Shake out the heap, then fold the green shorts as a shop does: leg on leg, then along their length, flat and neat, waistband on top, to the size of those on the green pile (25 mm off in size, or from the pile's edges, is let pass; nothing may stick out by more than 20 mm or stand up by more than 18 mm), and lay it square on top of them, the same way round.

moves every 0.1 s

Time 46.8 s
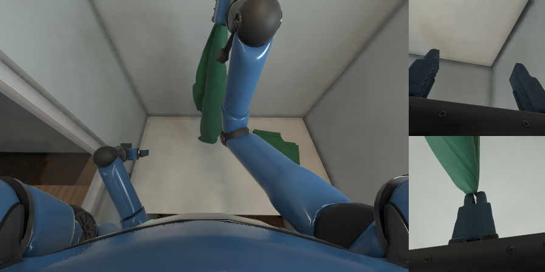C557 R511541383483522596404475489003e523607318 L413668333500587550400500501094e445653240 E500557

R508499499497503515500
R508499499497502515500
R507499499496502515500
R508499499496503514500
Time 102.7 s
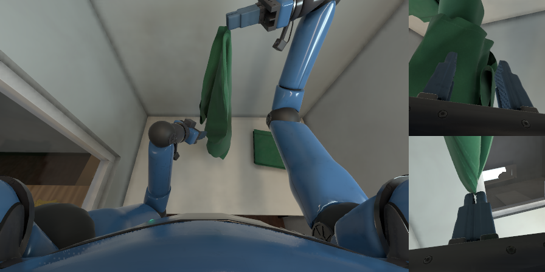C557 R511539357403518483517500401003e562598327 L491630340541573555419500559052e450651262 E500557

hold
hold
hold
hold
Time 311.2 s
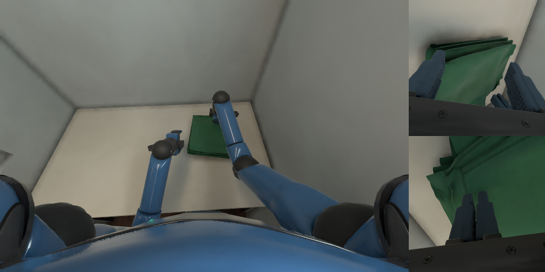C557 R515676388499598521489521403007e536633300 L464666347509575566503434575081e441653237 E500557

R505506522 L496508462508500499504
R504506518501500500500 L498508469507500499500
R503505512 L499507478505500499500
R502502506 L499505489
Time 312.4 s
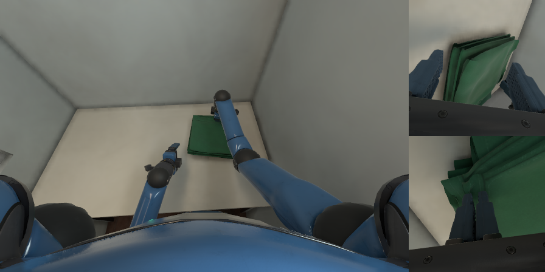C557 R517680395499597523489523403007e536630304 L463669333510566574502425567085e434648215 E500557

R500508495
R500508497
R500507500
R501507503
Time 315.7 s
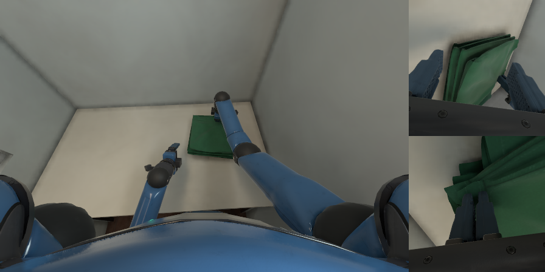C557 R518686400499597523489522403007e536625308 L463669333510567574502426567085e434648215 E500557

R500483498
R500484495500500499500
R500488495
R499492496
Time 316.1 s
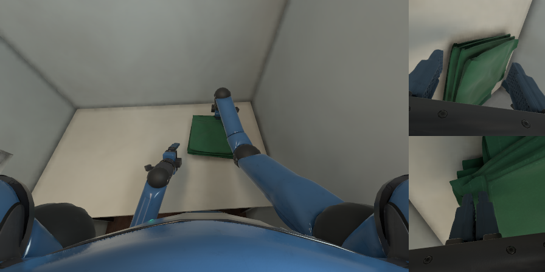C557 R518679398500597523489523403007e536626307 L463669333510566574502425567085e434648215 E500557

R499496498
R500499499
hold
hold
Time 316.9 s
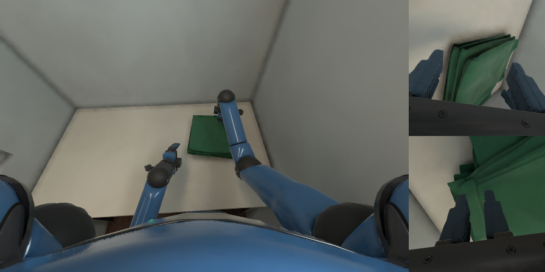C557 R522672390500595530489530405029e539634298 L463669333510567574502426567085e434648214 E500557

R516479466508500500500
R516482466508500500510
R516486466508500500500
R516489466508500500509
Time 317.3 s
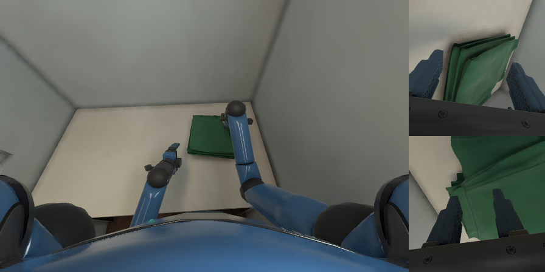C557 R528665376499591541489540409042e543645282 L463669333510566574502425567085e434648215 E500557

R516493465508500499500
R516497464508500499507
R516499464508500500500
R515500464508500499508
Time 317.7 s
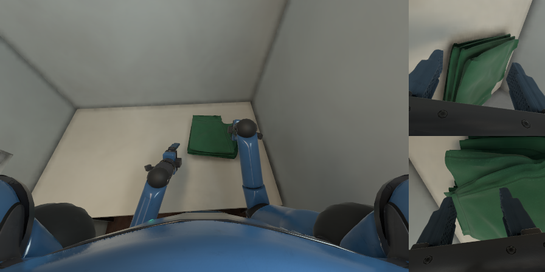C557 R536663358500585553489553416065e548652261 L463669333510566574502425567085e434648215 E500557

R514501463508500499500
R514502462508500499507
R514503462507501499500
R513505462507501499508
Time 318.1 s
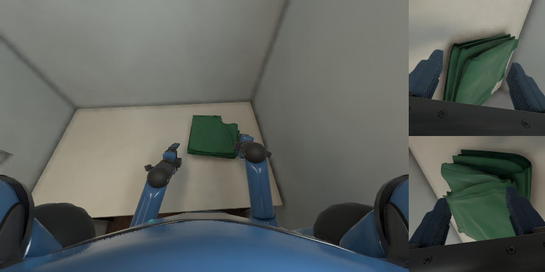C557 R542664341502578563489563423080e552653236 L463669333510566574502425567085e434648215 E500557

R513507461508501499500
R512509462508500499504
R509508469507500500500
R506507478505500500500
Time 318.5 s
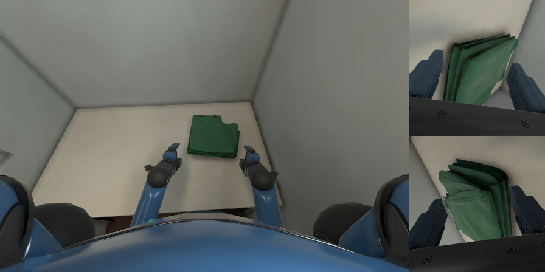C557 R547667327502570571489571431085e555646210 L463669333510566574502425567085e434648215 E500557

R503505489
hold
R500500501
hold
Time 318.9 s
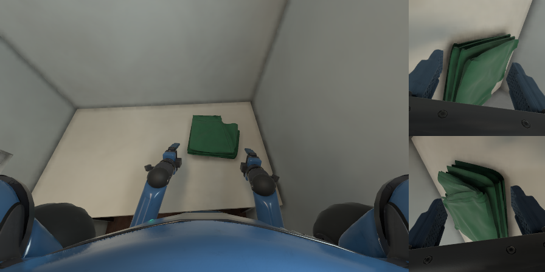C557 R548668324502569572490572431085e556644204 L463669333510567574502426567085e434648214 E500557

R500500500500500500493 L501500500499500500493
R498500503498500500500 L503500503497500500500
R495501507495500500480 L506501506494500501480
R493503511491500501500 L510502510491501501500
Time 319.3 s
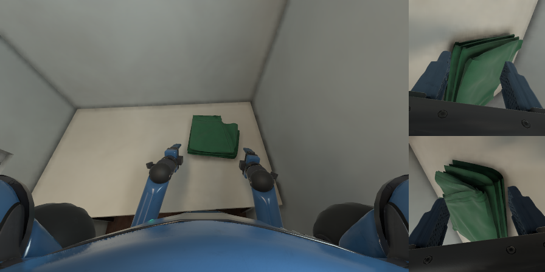C557 R546669327502573568490568427071e556646209 L465670335510571569503430571065e435649220 E500557

R491503514489500501473 L513503513489501501485
R489503515488500501500 L513503514487501501500
R489503514488500501487 L513502513487501502487
R490504513488500501500 L513502512487501502500
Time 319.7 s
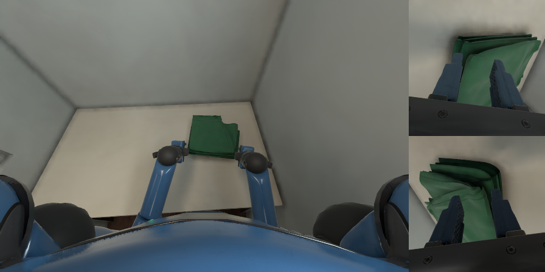C557 R541670333501584554489554416038e554651226 L471671340509583555505445583039e440653236 E500557

R490504512488500501487 L513502511487502501487
R490503512489500501500 L512502511487502501500
R489504513489500501492 L512502511487501501492
R488506514488500501500 L513504511487501501500
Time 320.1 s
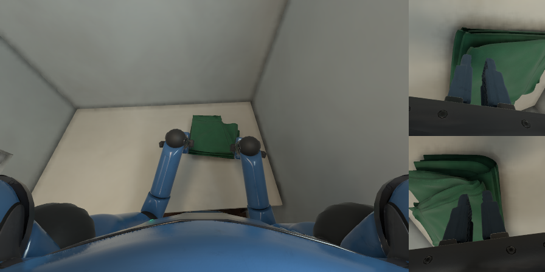C557 R537672339500592538488538408017e551653244 L476672346509593537508463592017e447653254 E500557

R488508514487499502493 L513507512488501501493
R489511513487499502500 L512510511488501501500
R490514511488500501500 L510513509488501501500
R493516506492500501500 L506515505491500501500
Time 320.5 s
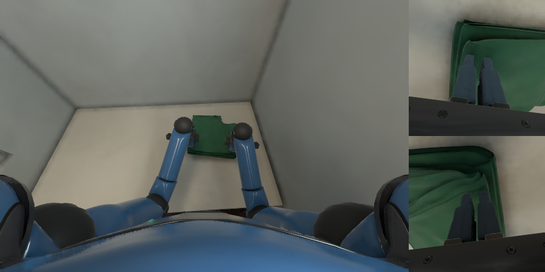C557 R532677344498598522488521403010e548652259 L481677350507598521510479597010e452650268 E500557

R497517501496499501500 L502517501496500501500
R500515498 L500515498499500500500
R500512498500500500503 L500512497500500500503
R500507499500500500503 L500507499
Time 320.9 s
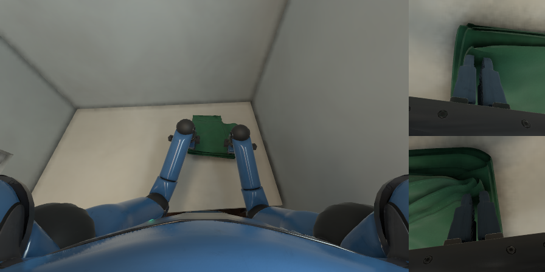C557 R532684344497598518488517402010e548652259 L482683350507598516510483598010e452649269 E500557

R500502500500500500503 L500502500500500500497
R500500500500500500496
hold
R500500500500500500496
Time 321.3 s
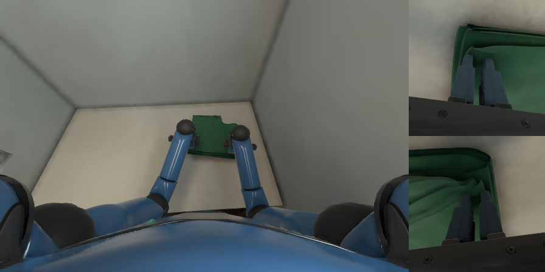C557 R531685344497598518489517402013e548652259 L482684350507598516510483598010e452649268 E500557

L500499499500500500496
L500500500
hold
hold
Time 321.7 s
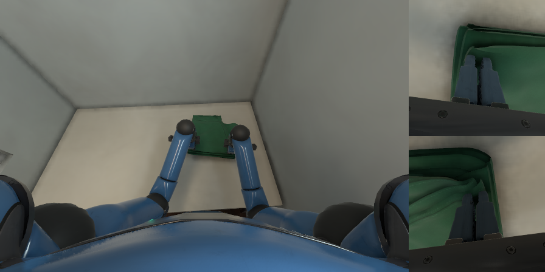C557 R532685344497598518489517402008e548652259 L482684350507598516510483598008e452649268 E500557

L500499500500500500497
R500499499
hold
L500500500500500500506
hold
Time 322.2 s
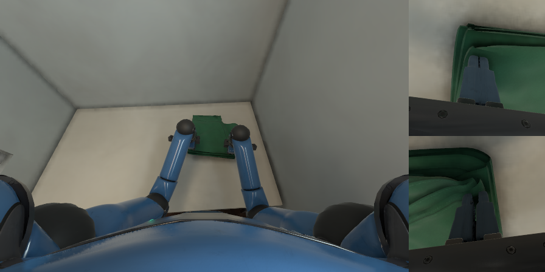C557 R532684344497598518489517402008e548652259 L482684350507598516510483598000e452649268 E500557

hold
hold
R500500500
R500502500 L500502500
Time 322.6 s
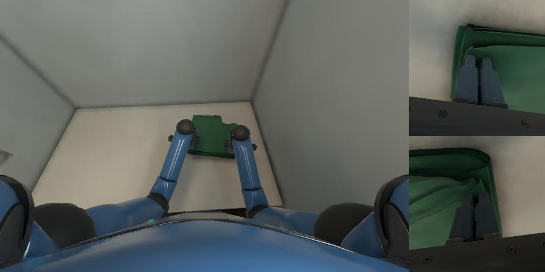C557 R532685344497598518489517402008e548652259 L482684350507598516510483598008e452649268 E500557

R500503501 L500504500
R500504501 L500505500
R500504501 L500505501
R500504500 L501505501
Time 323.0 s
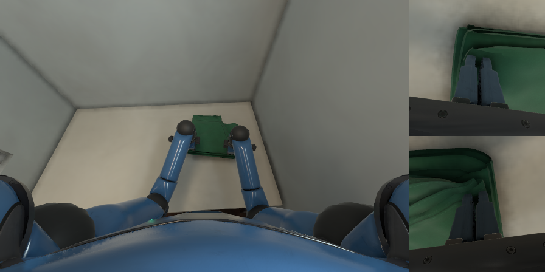C557 R532686344497598518489517402008e548652259 L482686350507598516510483598008e452649268 E500557

R500504500 L501505501
R500504501 L501505501
R500504502 L500505500
R500504502
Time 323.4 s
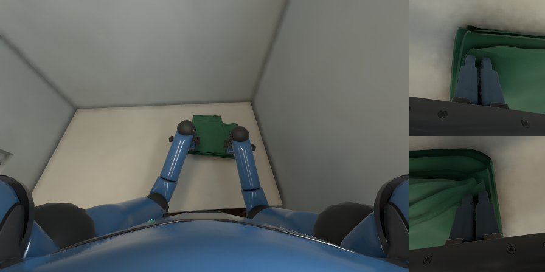C557 R532688345497598518489518402007e548652259 L482687351506598517510483598008e452650269 E500557

R500505501 L501504501
R500505500 L501503501
L501503501
R501504499 L501504501
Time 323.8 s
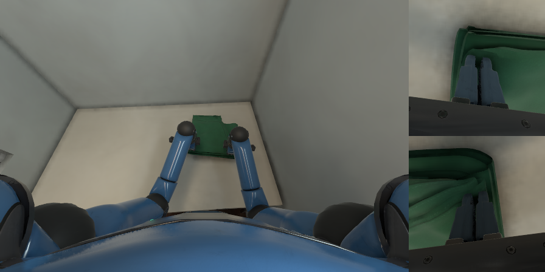C557 R531688345497598518488518402007e548652259 L482687350507598516510483598008e452650268 E500557

hold
R500505500 L501504502
hold
L501505502
R501505500
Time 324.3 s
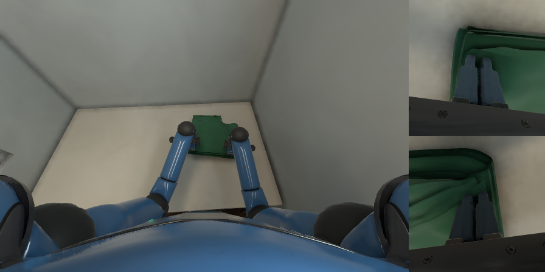C557 R531689345497598519488518402007e548652259 L482688351507598517510483598008e452650269 E500557

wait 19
L500505501
hold
hold
hold
hold
hold
hold
hold
hold
R500498500 L501498501
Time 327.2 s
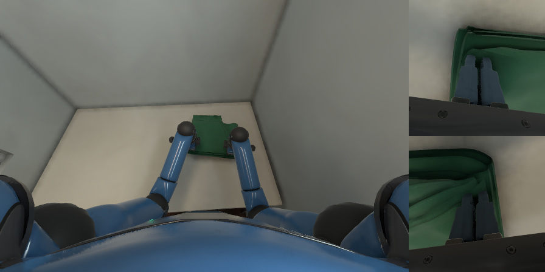C557 R531689345497598519488518402007e548652259 L482688351507598517510483598008e452650269 E500557

R500491499 L500491501
R500483499 L500483500500500500500
R501476498500500500509 L499477498501500500509
R503476495504501500500 L498477496505500499500
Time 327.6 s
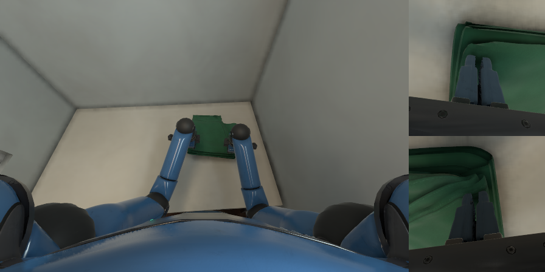C557 R531681344497598518489517402008e548652260 L482681350507598517510482598008e452649269 E500557

R506478494508501500521 L495479495509500499521
R510481491511501499500 L490482492511499499500
R513483488513501498512 L486484489513499498522
R514486485514500498500 L484487486514499498500
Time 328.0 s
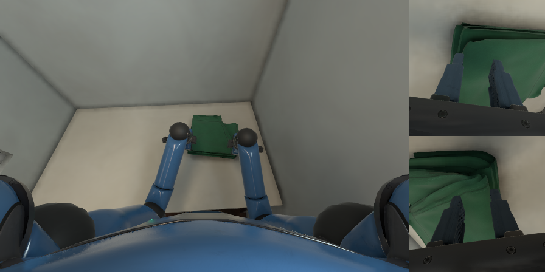C557 R536673340499594533487533406041e550653250 L477672347509594533508466594041e448652259 E500557

R514490484514500498514 L483490485514499499514
R512494483513501499500 L483494484513499499500
R511497483513501499516 L484497484513499499516
R510498483514500498500 L484499484513499499500
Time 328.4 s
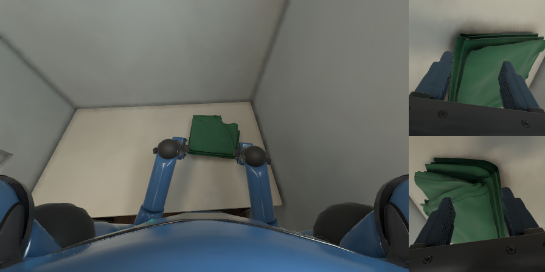C557 R541669333501585552487552415069e553652230 L470669340510585552506447585069e442653240 E500557

R510499482514500498517 L484499483514499499517
R510499480513500499500 L483498481514499499500
R510498480513500499509 L483498480513499498509
R508498484511500498500 L487499483510499499500
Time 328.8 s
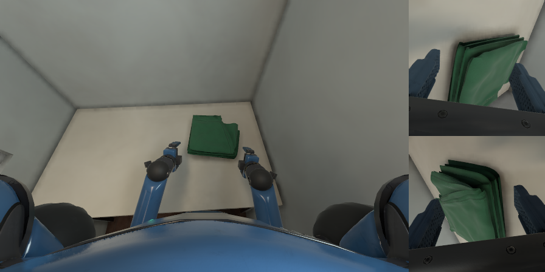C557 R546669324503573569489568428094e557645208 L463668332511572569504431572094e436649218 E500557

R505499488508500499500 L491500488507499499500
R503500494 L495500495504499499500
hold
hold
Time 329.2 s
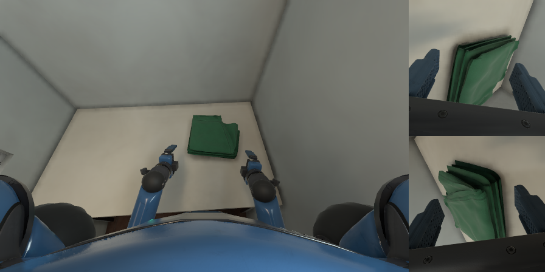C557 R547668321503567574489574433094e558641200 L460668328511567574502426567094e434646210 E500557

hold
hold
hold
L503501503498498500497
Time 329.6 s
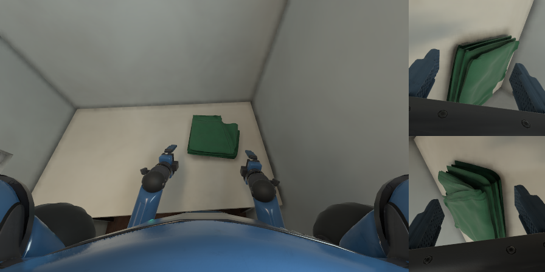C557 R547668321503568574489573433094e558641200 L460668328511567573502426567094e434646210 E500557

L507502508494495500490
L511502512490492499500
L513502514488490498500
L514502515488490498495
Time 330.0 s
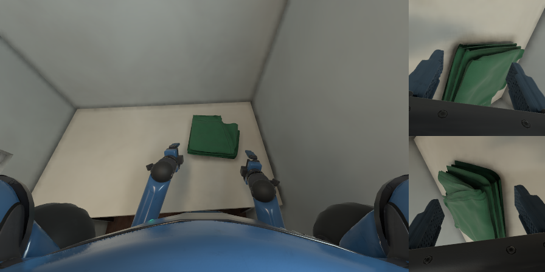C557 R547668321503568574490573433094e558641200 L464669333504576565493435576084e436651224 E500557

L514502515487489498489
L513502514487489498500
L513502513487490499493
L512502513487490499500
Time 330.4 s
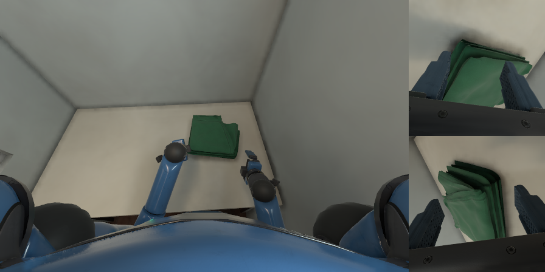C557 R547668321503568574489573433094e558641200 L470670339497587549478452585066e443653245 E500557

L512502514488489498496
L513503514489489496500
L513504514489488495496
L513506515490488494500
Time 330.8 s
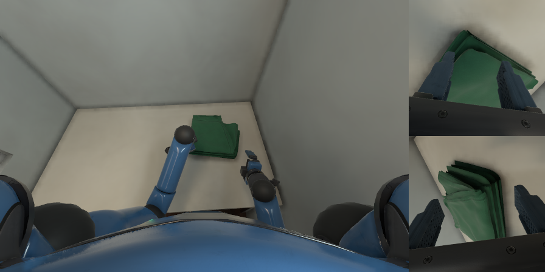C557 R547668321503568574489573433094e558641200 L476672346494595532460469586058e451651261 E500557

L513508516491488494496
L512510514491488494500
L510512511491488494500
L507515507491491494500
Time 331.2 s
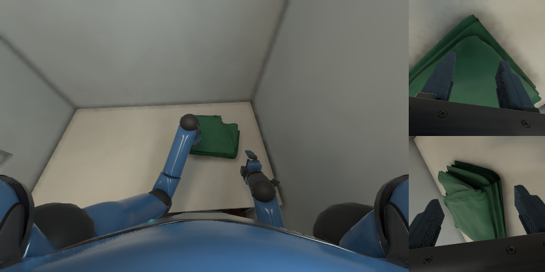C557 R547668321503568574489573433094e558641200 L481677352498599517442485580054e455648273 E500557

L504517505493494495500
L501517502495497496500
L500514501497500497503
L500508500
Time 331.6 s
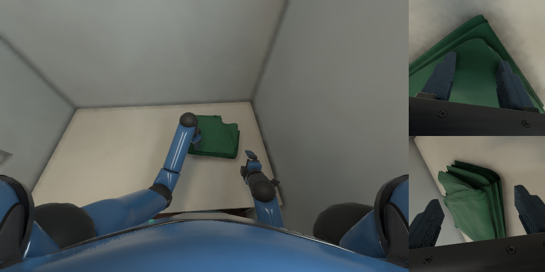C557 R547668321503568574489573433094e558641200 L482684353504600508437496578054e454647276 E500557

R500500500
L500500500500500500495
hold
hold
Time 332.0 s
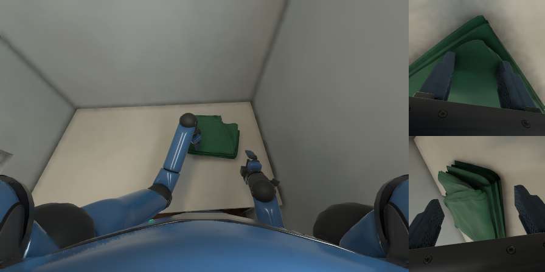C557 R547668321503568574489573433094e558641200 L482685353504600508438497578052e454647276 E500557

hold
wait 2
L500501500
L501503500
L501505500
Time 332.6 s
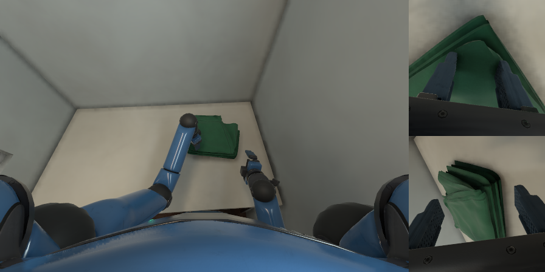C557 R547668321503568574489573433094e558641200 L483685354504600508438497578052e454647276 E500557

L500506500
L500506500
L500506501
L500506501
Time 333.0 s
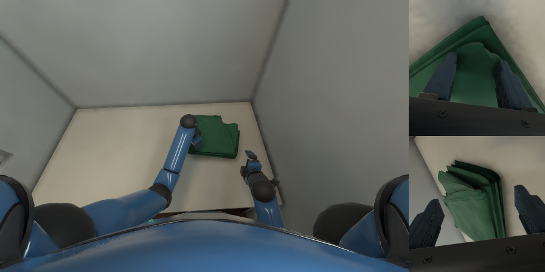C557 R547668321503568574489574433094e558641200 L483687354505600508438497578052e454647276 E500557

hold
hold
L500504500
hold
L500505501
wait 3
L500506501
hold
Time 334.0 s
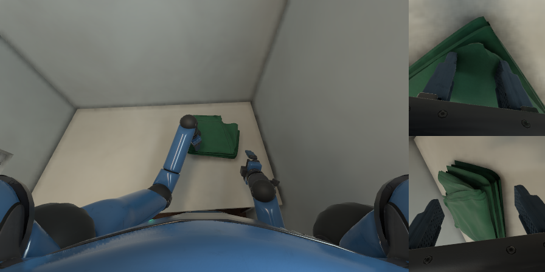C557 R547668321503568574489574433094e558641200 L483688354505600508438497578052e454647276 E500557

hold
hold
hold
hold
L500506501
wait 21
L500496501501500501500
L500491500502500502500
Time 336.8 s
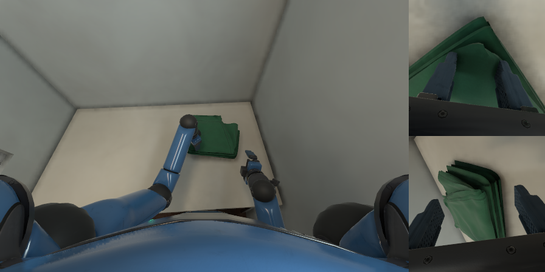C557 R547668321503568574489574433094e558641200 L483687354505600508438497578052e454647276 E500557

L500485500503499503500
L500478499504500503504
L498478497507504504500
L496482494509507505509
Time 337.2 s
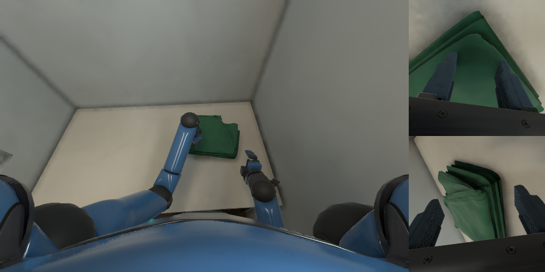C557 R547668321503568574489573433094e558641200 L482679353500599515440488579052e455647274 E500557

L492485491510509506500
L488487488510510506508
L486489485510511506500
L485491483510511506505
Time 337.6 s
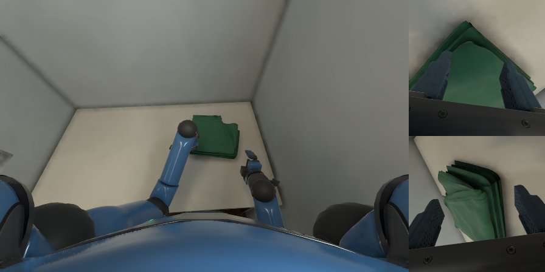C557 R547668321503568574489573433094e558641200 L478673348495595531454470584065e451651263 E500557

L484493483510510506500
L483494483510510506505
L485496483510511505500
L486497484510511503505
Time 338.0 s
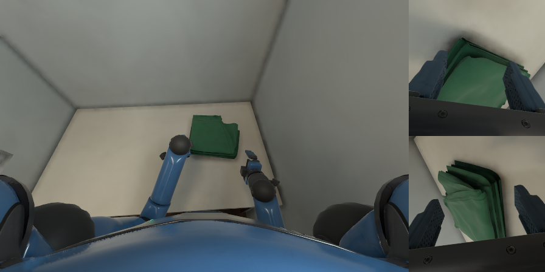C557 R547668321503568574489573433094e558641200 L471670340494588546472454584075e445653248 E500557

L486497484511510502500
L485498484511510502506
L484498483511511502500
L484497482512511502505
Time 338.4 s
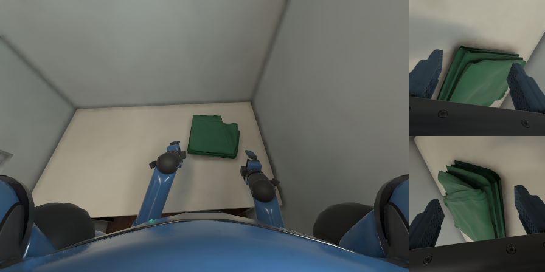C557 R547668321503568574489573433094e558641200 L464669333500579561487439579086e437651228 E500557

L484497481512511502500
L485498481511511501503
L487498484509508501500
L490498489506505501500
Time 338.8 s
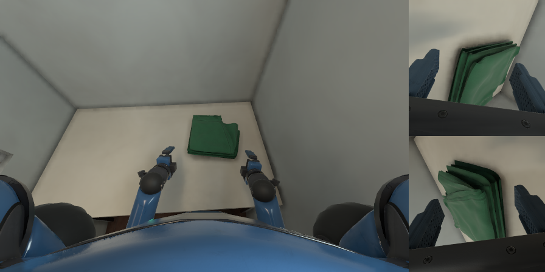C557 R547668321503568574489573433094e558641200 L457667325509568573500427568094e434644207 E500557

L495500495503503501500
hold
hold
L500500500
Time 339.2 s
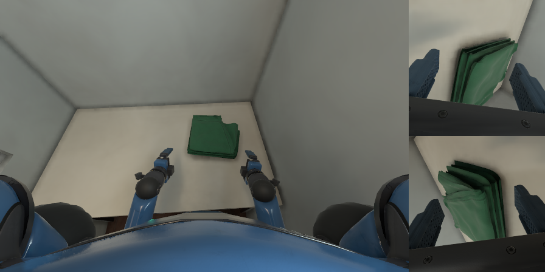C557 R547668321503568574489573433094e558641200 L456667323510566574502425566094e435643203 E500557

hold
hold
hold
hold
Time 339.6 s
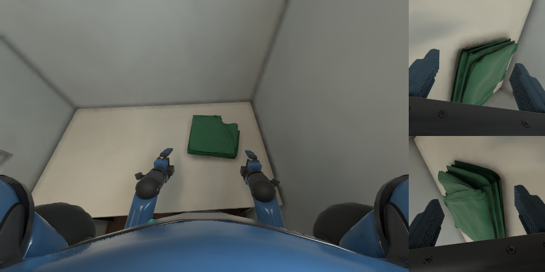C557 R547668321503568574489573433094e558641200 L456667323510566574502425566094e435643203 E500557

hold
hold
hold
hold
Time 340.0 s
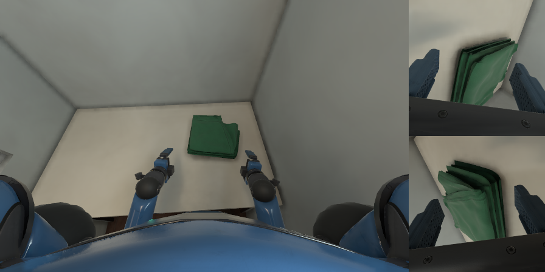C557 R547668321503568574489573433094e558641200 L456667323510566574502425567094e435643203 E500557

hold
